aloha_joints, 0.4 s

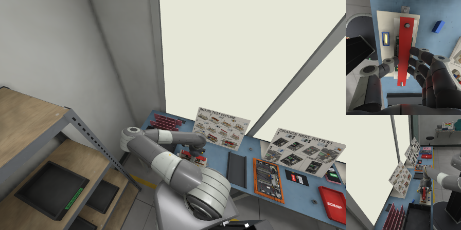R joints -42 96 -56 134 99 82 -88, 361 -142 95, 5 -3 -100, 81 -58 6, 22, tips 0 -23 175, 30 23 178, 0 22 178, -30 21 178. Torso joints 995. Base. Camera 14 134 1060, 62 -19 -76, -29 -96 0
[-0.731, 1.671, -0.980, 2.333, 1.720, 1.439, -1.529, 0.14, 0.000, -0.023, 0.175, 0.030, 0.023, 0.178, 0.000, 0.022, 0.178, -0.030, 0.021, 0.178, 0.995, 0.000, 0.000, 0.000]

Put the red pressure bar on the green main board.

[-0.731, 1.672, -0.978, 2.332, 1.722, 1.438, -1.530, 0.20, 0.000, -0.028, 0.175, 0.030, 0.026, 0.178, 0.000, 0.027, 0.177, -0.030, 0.027, 0.178, 0.995, 0.000, 0.000, 0.000]
